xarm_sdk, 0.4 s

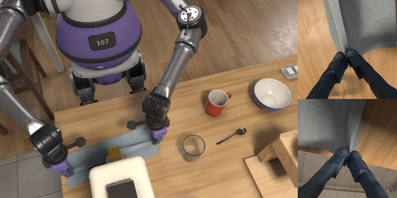R 672 -224 979, 16 2 -99, 98 9 16, 2. L 642 97 978, 10 -3 -99, -99 -10 -10, 2. Camera 982 -27 1855, -50 15 -85, 28 96 0
right.set_servo_cartesian([672.3, -224.2, 978.5, 170.8, -0.1, 95.0])
right.set_gripper_position(17)
left.set_servo_cartesian([641.7, 97.1, 978.3, -174.4, -2.1, -84.7])
left.set_gripper_position(14)

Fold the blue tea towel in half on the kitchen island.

right.set_servo_cartesian([694.0, -222.8, 932.4, 168.7, 0.2, 95.0])
right.set_gripper_position(45)
left.set_servo_cartesian([663.6, 98.6, 932.5, -172.6, -2.8, -85.2])
left.set_gripper_position(0)
